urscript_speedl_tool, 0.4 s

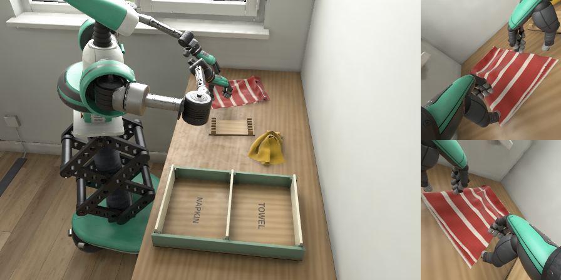R 42 916 1364, 4 100 2, 85 -4 53, 44, tips 15 17 125, 21 76 125, 4 76 125, -12 77 122, -28 79 109. L -4 916 1538, 4 100 0, -99 4 13, 44, tips 15 -18 124, 21 -76 125, 4 -76 125, -13 -77 121, -27 -79 109. Base. Camera 975, 0 66 75, 100 0 0

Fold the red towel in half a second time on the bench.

speedl(in_tool([0.005, -0.010, 0.011, 0.02, 0.01, -0.02]), a=5) # right
rq_move(138) # right
set_thumb([0.000, 0.000, 0.000]) # right
set_index([0.000, 0.000, 0.000]) # right
set_middle([0.000, 0.000, 0.000]) # right
set_ring([0.000, 0.000, 0.000]) # right
set_little([0.000, 0.000, 0.000]) # right
speedl(in_tool([0.003, 0.012, 0.014, -0.01, 0.00, 0.00]), a=5) # left
rq_move(139) # left
set_thumb([0.000, 0.000, 0.000]) # left
set_index([0.000, 0.000, 0.000]) # left
set_middle([0.000, 0.000, 0.000]) # left
set_ring([0.000, 0.000, 0.000]) # left
set_little([0.000, 0.000, 0.000]) # left
set_base([0.000, 0.000, 0.000])
